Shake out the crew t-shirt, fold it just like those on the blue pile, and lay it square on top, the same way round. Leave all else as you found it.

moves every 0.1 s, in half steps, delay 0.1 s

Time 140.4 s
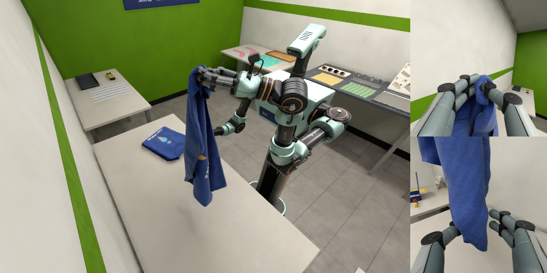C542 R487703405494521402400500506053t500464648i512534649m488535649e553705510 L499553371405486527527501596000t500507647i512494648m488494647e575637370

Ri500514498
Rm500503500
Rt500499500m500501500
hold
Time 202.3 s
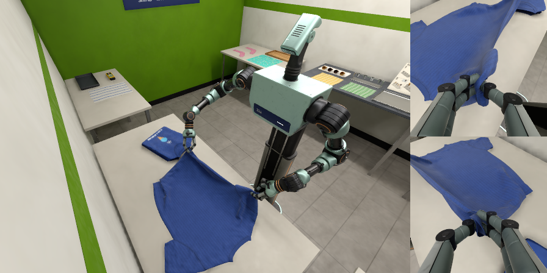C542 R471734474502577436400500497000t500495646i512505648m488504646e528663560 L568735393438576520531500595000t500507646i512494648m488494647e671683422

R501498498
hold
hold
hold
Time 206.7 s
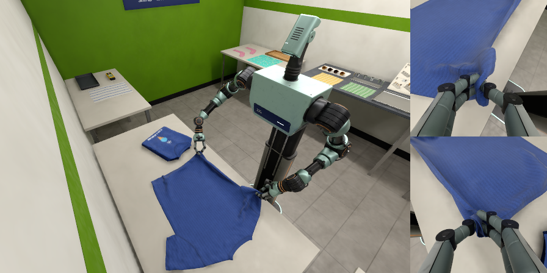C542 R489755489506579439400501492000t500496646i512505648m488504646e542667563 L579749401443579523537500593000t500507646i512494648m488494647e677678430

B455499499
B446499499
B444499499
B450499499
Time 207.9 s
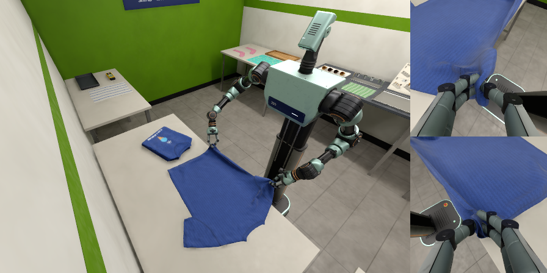C542 R514755508506579439400501492000t500496646i512505648m488504646e567667582 L603749420443579523537500593000t500507646i512494648m488494647e701678448

hold
hold
hold
hold
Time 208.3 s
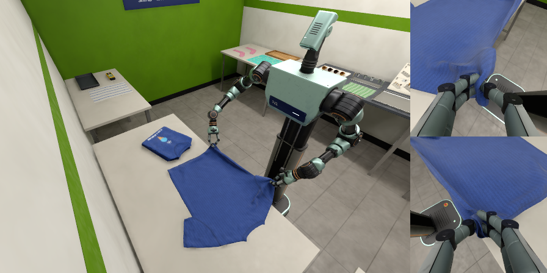C542 R514755509505579438400500492000t500496646i512505648m488504646e567667582 L604749421443579523537500593000t500507646i512494648m488494647e701678448

hold
hold
hold
hold
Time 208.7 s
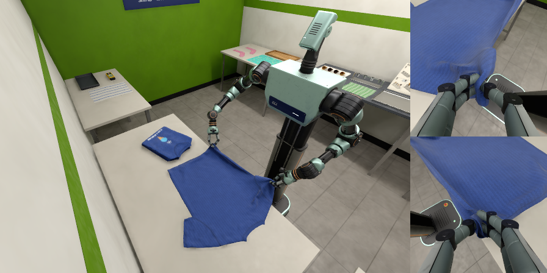C542 R514755509505579438400500492000t500496646i512505648m488504646e567667582 L604749421443579523537500593000t500507646i512494648m488494647e701678448

R500500497502498501500 L489490492500502500500
R497500498502494501500 L479480484498506499500
R495500496503492500500 L471474478500508497500
R495498496503492500500 L471474478500508497500
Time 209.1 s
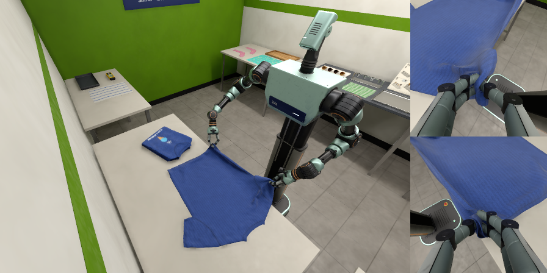C542 R514755508507579439401500489000t500496646i512505648m488504646e566668581 L602746419444580524539500592000t500507646i512494648m488494647e698681446

R496498495504492501500 L471474478498506499500
R497498498504492501500 L474474481498506499500
R497500498502494501500 L473476482500508497500
R497500498502494501500 L472476481500508497500
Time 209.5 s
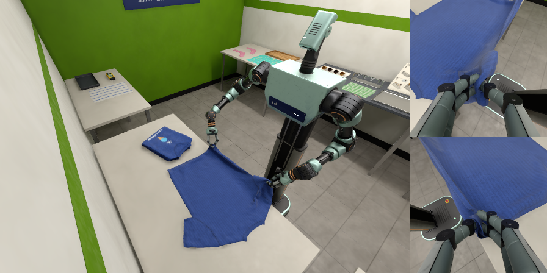C542 R513755508510581442401500484000t500496646i512505648m488504646e565669580 L596741415447581526544500590000t500507646i512494648m488494647e692685442

R495500496503492500500 L470480477500508497500
R494498495504490501500 L466484475498510499500
R492500494503490502500 L463488472498510499500
R495500494502490501500 L463488472498510499500
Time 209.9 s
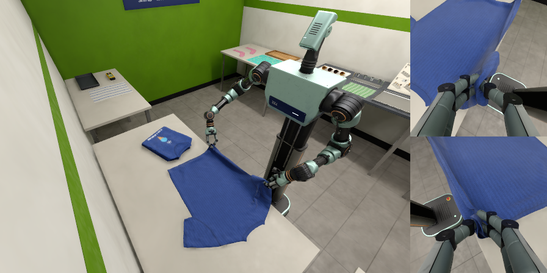C542 R512756507513582443402500478000t500496646i512505648m488504646e564671577 L589738411449582528549500587000t500507646i512494648m488494647e684690437

R494500495502490501500 L463488472500510497500
R495500496504490501500 L465488474500510497500
R494500495504490501500 L464488475498510499500
R494500495502490501500 L465488476498508499500
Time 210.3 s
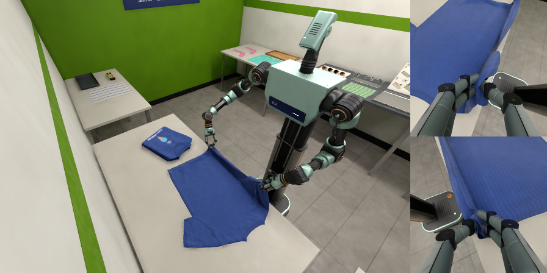C542 R510756506516583446404500472000t500496645i512505648m488504646e562674574 L581736405453583531555500583000t500507646i512494648m488494647e673694431

L479492484500506500500
L493496492
hold
hold
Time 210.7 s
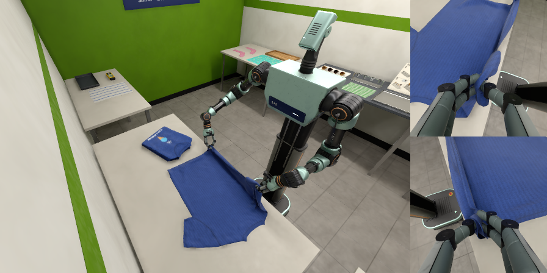C542 R509756506518583447405500468000t500496645i512505648m488504646e562674573 L577735403455583533558500581000t500507646i512494648m488494647e669695428

hold
hold
R503498500 L503500500
hold
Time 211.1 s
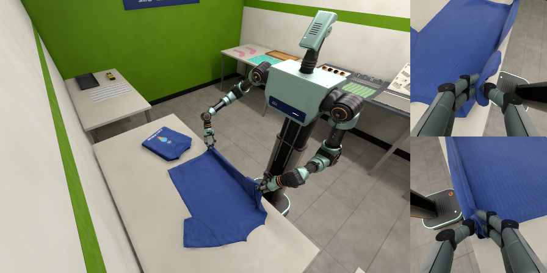C542 R509756506518583447405500468000t500496645i512505648m488504646e562674573 L577735403454583533558500581000t500507646i512494648m488494647e669695428

hold
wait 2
L504498501
R504498501
R507498500 L507498500 B502499500
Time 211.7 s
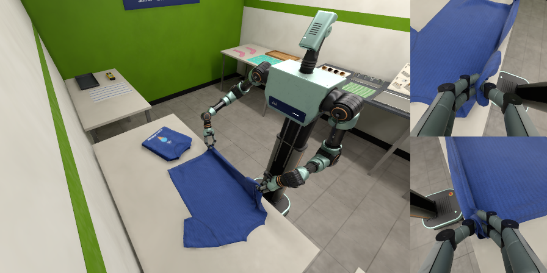C542 R509756506518583447405500468000t500496645i512505648m488504646e562674573 L577735403454583533558500581000t500507646i512494648m488494647e669695428

R512498501 L510498500 B503497500
R513498500 L513500500 B504496500
R514500501 L513500500 B505496500
R516498502 L517498500 B506496500
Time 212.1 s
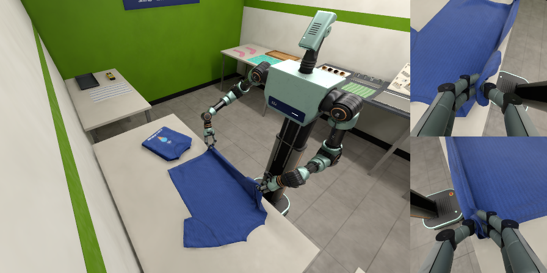C542 R510756506518583447405500468000t500496645i512505648m488504646e561674574 L577735403454583533558500581000t500507646i512494648m488494647e670695428

R520498500 L521498498 B507495500
R521498498 L524498498 B508494500
R524498498 L524498498 B509493500
R526498499 L524500501 B510492500
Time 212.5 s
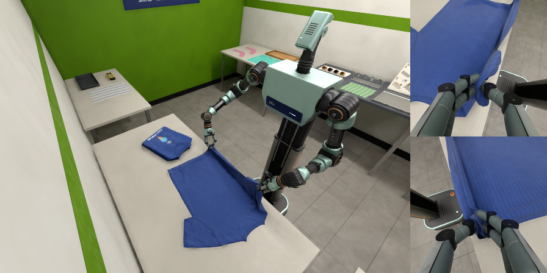C542 R510756506518583447405500468000t500496645i512505648m488504646e559673576 L578735403454583533558500581000t500507646i512494648m488494647e671693426

R527500500 L526500499 B510492500
R530498500 L530498500 B511491500
R533498500 L533498500 B512491500
R533498500 L533498500 B513491500
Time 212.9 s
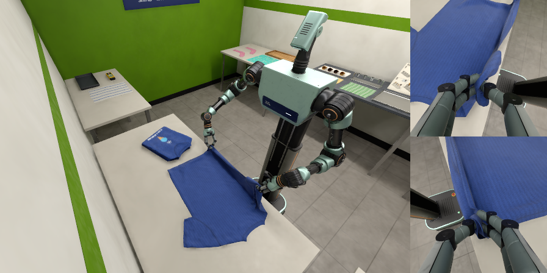C542 R510756506518583447405500469000t500496645i512505648m488504646e556671579 L577735403454583533558500581000t500507646i512494648m488494647e673691423

R533498500 L534500498 B513490500
R534498498 L536500499 B513489500
R536498499 L536498499 B513489500
R539500502 L537498500 B514490500
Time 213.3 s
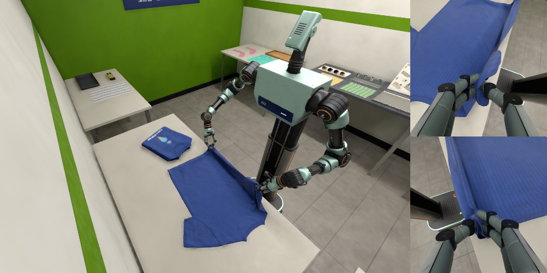C542 R510756506518583447405500468000t500496645i512505648m488504646e553669582 L577735403454583533558500581000t500507646i512494648m488494647e676686419

R537498500 L536500499 B514490500
R537498498 L537500498 B515489500
R537498498 L538500499 B515488500
R536500499 L537498500 B514489500
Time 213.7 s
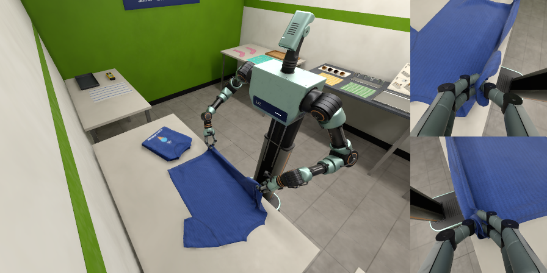C542 R510756506517583447405500469000t500496645i512505648m488504646e550668584 L578735402454583533558500581000t500507646i512494648m488494647e678678412

R536500502 L534498501 B514489500
R537498500 L536498499 B514489500
R537498498 L537500498 B514489500
R534498498 L534500498 B513490500
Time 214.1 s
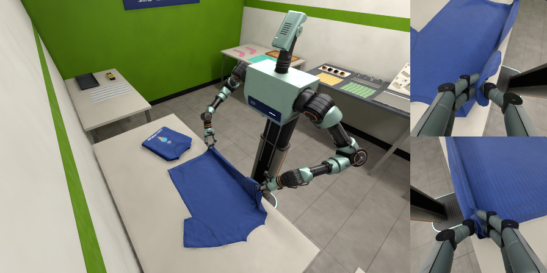C542 R510756506518583447405500468000t500496645i512505648m488504646e547667586 L577735403454583533558500581000t500507646i512494648m488494647e678669405

R533498500 L533500500 B513490500
R532498501 L533498500 B513491500
R530500500 L530498500 B512491500
R528500499 L528500499 B511491500
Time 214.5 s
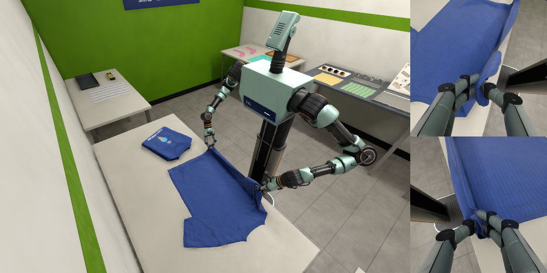C542 R510756506517583447405500468000t500496645i512505648m488504646e545666586 L577735403454583533558500581000t500507646i512494648m488494647e677660399

R527498498 L526500499 B510492500
R526498502 L527498500 B510493500
R522498501 L523498500 B509493500
R520500500 L521500498 B508493500
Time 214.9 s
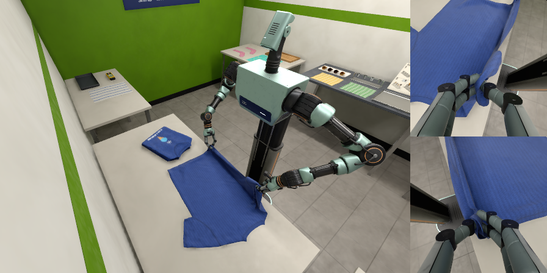C542 R510756506518583447405500468000t500496645i512505648m488504646e544665587 L577735402454583533558500581000t500507646i512494648m488494647e674650391

R517500500 L516500499 B507495500
R517500500 L516498502 B506496500
R513498500 L514498501 B505496500
R510498500 L511500498 B504497500
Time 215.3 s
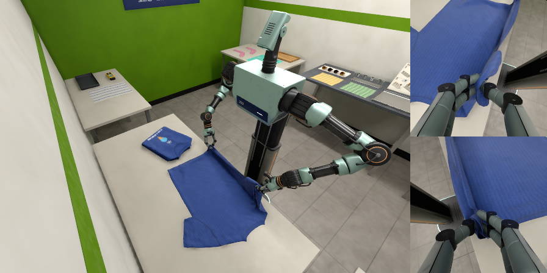C542 R510756506518583447405500469000t500496645i512505648m488504646e543665587 L577735402454583533558500581000t500507646i512494648m488494647e669641382

R509498502 L507500500 B503498500
L504498501 B502499500
hold
hold
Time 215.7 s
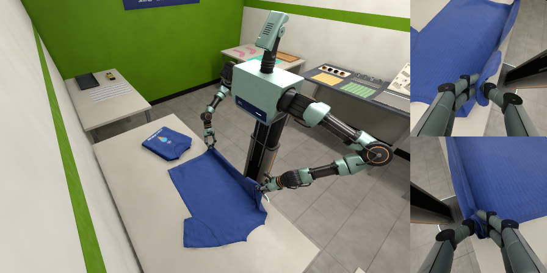C542 R510756506518583447405500468000t500496645i512505648m488504646e543664587 L577735402454583533558500581000t500507646i512494648m488494647e667639380

hold
hold
hold
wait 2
R497500498500498500500 L489502492498502499500
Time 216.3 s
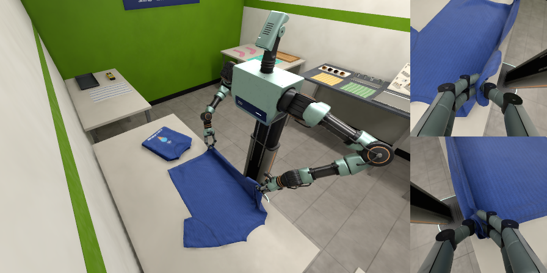C542 R510756506518583447405500468000t500496645i512505648m488504646e543664587 L577735402454583533558500581000t500507646i512494648m488494647e667638380

R491502496502496501500 L476504485497504498500
R489502494502494501500 L469506482497506498500
R489502494503494500500 L469508482498506496500
R489502494503494500500 L467508480498506496500
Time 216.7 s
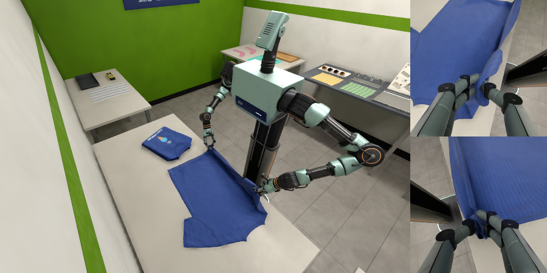C542 R508757505519583448406500465000t500496645i512505648m488504646e542667585 L572736399457584533561500579000t500507646i512494648m488494647e667652390

R489502494502494501500 L467508480498506496500
R489502494502494501500 L467506480497506498500
R489502494503492502500 L470506480495506496500
R490502493 L470506480495506496500
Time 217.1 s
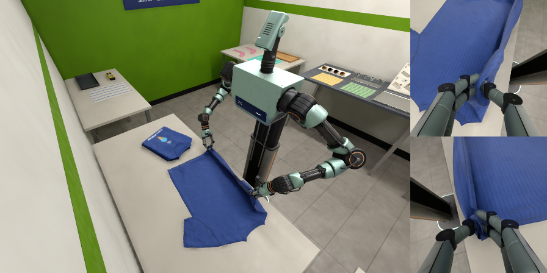C542 R506757503521584450408500461000t500496645i512505648m488504646e541669583 L565738395460586533564500577000t500507646i512494648m488494647e662666398

R490502493502494501500 L470508483498506496500
R492504494503492500500 L472512484497508498500
R491504496503492500500 L476518485498508499500
R491504496502492501500 L480520487498508499500
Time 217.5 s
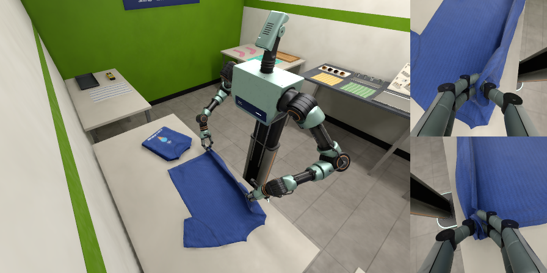C542 R504758502523585453410500457000t500496645i512505648m488504646e540672580 L560740391464587533568500573000t500507646i512494648m488494647e653676402

R491504496502492501500 L480522487498508499500
R494504495502492501500 L480520487498508499500
R494504495502492501500 L480520487498508499500
R494504495502492501500 L480522487498508499500
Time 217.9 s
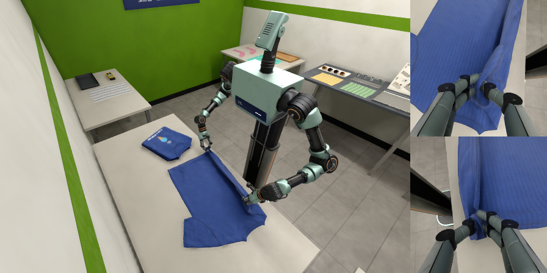C542 R503759501525586454412500452000t500496645i512505648m488504646e539675578 L556744389466587535572500570000t500507646i512494648m488494647e647682405

R492504497502492501500 L481522486498508499500
R492504494502490501500 L481520486498508499500
R492504494502490501500 L480520487498508499500
R492504494502492501500 L480520487498508499500
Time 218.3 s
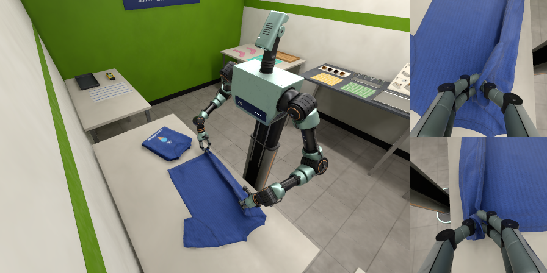C542 R501760500527586457416500446000t500496645i512505648m488504646e538678574 L551750386469588536576500565000t500507646i512494648m488494647e636688407

R494504498502492501500 L480522487498508499500
R492508497500490500500 L482526487498510499500
R492510497500490500500 L484530491498512499500
R492512494500490500500 L486532492498512499500
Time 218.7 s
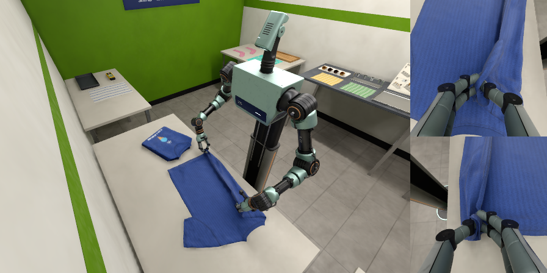C542 R499762499530586459419500441000t500496645i512505648m488504646e537680572 L548754384472588538580500561000t500507646i512494648m488494647e629690407

R492512494502488501500 L486532492500510500500
R492514494502488501500 L486532489499510502500
R494512495500488500500 L487530490499510502500
L494518495500508500500
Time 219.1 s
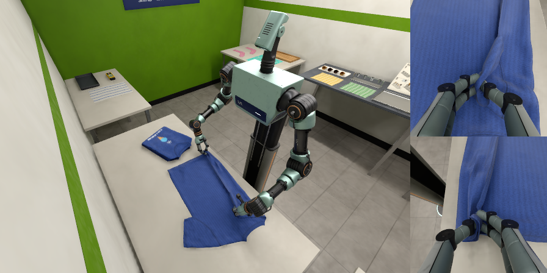C542 R497765498533587462424500435000t500496645i512505648m488504646e536684566 L544762382475588540585500553000t500507646i512494648m488494647e619693407

L498506499
hold
R502498501
hold
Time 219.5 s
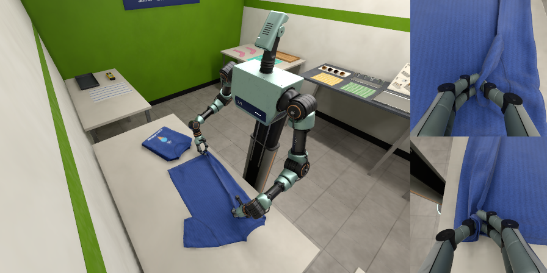C542 R497765498534586462425500434000t500496645i512505648m488504647e535685566 L544763381476588540585500552000t500507646i512494648m488494647e618693407

hold
L500498500
R500500500
hold
hold
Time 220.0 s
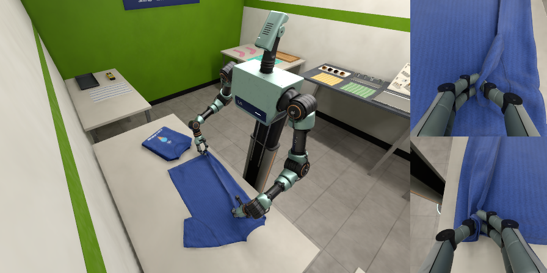C542 R497765498533586463425500434000t500496645i512505648m488504647e535685565 L544763381476588540585500552000t500507646i512494648m488494647e618693407

hold
R505494504499502502500 L511484508500496500500
R508490506499504502500 L522470514500492500500
R510486507500506500500 L528464519500492500500
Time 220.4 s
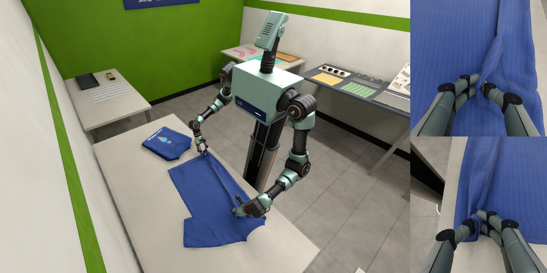C542 R497765498533586462424500435000t500496645i512505648m488504647e536684566 L545761382475588540584500554000t500507646i512494648m488494647e619693407

R511486508500506500500 L528464519499492502500
R510488507500506500500 L525464516500492500500
R510490507500504500500 L525464516500492500500
R508488506502504501500 L525464516500492500500
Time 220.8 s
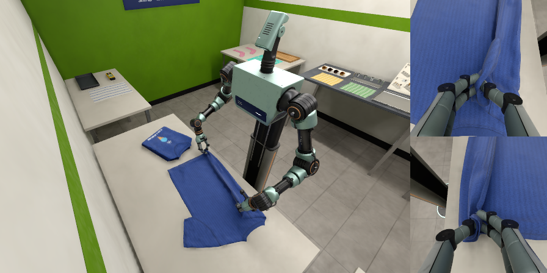C542 R499762499531586461422500438000t500496645i512505648m488504646e537682570 L550754385473589537581500559000t500507646i512494648m488494647e629691408

R507488508502506501500 L527468518500490500500
R510490507500506500500 L529472522502492501500
R510492507499506502500 L534478525502492501500
R510494507499506502500 L536480525502492501500
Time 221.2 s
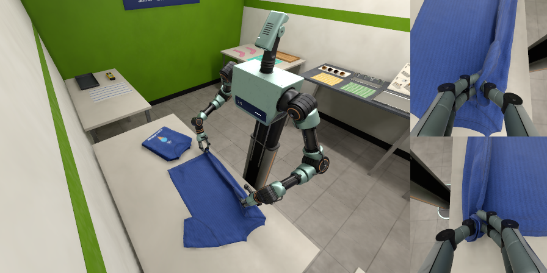C542 R501760501529587460419500441000t500496645i512505648m488504646e538679574 L556747390470588536577500564000t500507646i512494648m488494647e642685408

R510494507500506500500 L536480525500492500500
R510494507500506500500 L536480525500494500500
R510492507500506500500 L535482526500494500500
R510492507500506500500 L536482525500494500500
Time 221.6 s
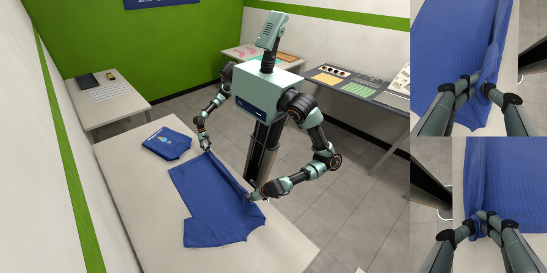C542 R502759502527587458417499444000t500496645i512505648m488504646e539677576 L563744394468589534574500567000t500507646i512494648m488494647e651679407

R512492507500506500500 L535482526500492500500
R511496508500506500500 L535490526502494501500
R513498510500506500500 L534502525502494501500
R514500511 L534510525500494500500
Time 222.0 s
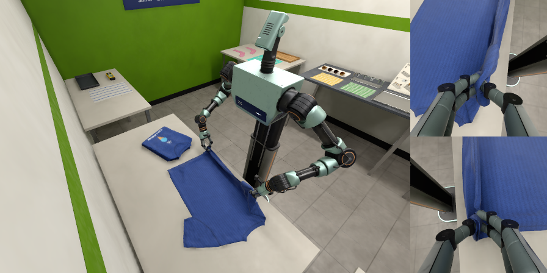C542 R504758503525587457414500448000t500496645i512505648m488504646e540674579 L570742399467588533571500571000t500507646i512494648m488494647e661670404

R514498511500504500500 L534510525500494500500
R512500511500506500500 L534510525500494500500
R510500510 L527510520500494500500
R505502504500500500500 L504510505500500500500
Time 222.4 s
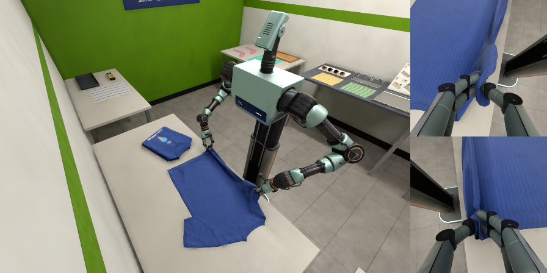C542 R507759506524587456413500451000t500496645i512505648m488504646e542671582 L577744405465588531567500574000t500507646i512494648m488494647e668662406

R495502496500496500500 L480510487500506500500
R490504493500494500500 L464510475500510500500
R488504493500494500500 L460512473500510500500
R489504494500494500500 L460510473500510500500
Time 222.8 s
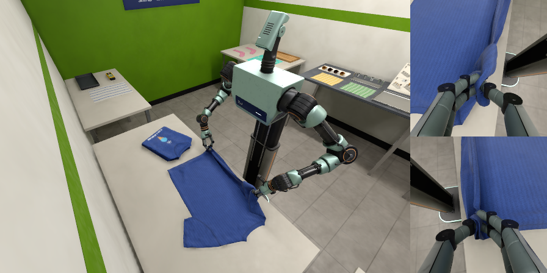C542 R506759505525587457414500448000t500496645i512505648m488504646e541673580 L572747401466588533571501571000t500507646i512494648m488494647e662671409

R489504494500494500500 L463510472500510500500
R490506493500492500500 L466516475500510500500
R490506493500492500500 L468522479500510500500
R490506493500494500500 L468524479500510500500
